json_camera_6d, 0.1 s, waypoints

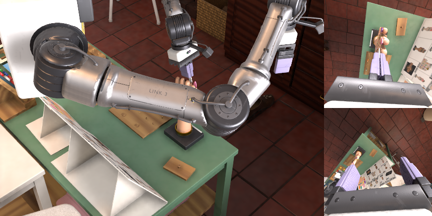R 302 -138 1275, 2 72 69, 14 69 -71, 94. L 85 -120 1630, 19 82 54, -72 49 -49, 1. Camera 1350, -2 -72 -69
{"right": {"position": [0.302, -0.138, 1.275], "rotation": [0.989, -0.111, 0.093, 0.144, 0.685, -0.714], "gripper": 0.094}, "left": {"position": [0.085, -0.120, 1.630], "rotation": [0.671, 0.297, -0.680, -0.717, 0.494, -0.492], "gripper": 0.001}}

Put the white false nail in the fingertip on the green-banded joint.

{"right": {"position": [0.302, -0.138, 1.275], "rotation": [0.989, -0.111, 0.093, 0.144, 0.685, -0.714], "gripper": 0.094}, "left": {"position": [0.083, -0.120, 1.631], "rotation": [0.671, 0.297, -0.679, -0.717, 0.494, -0.492], "gripper": 0.000}}
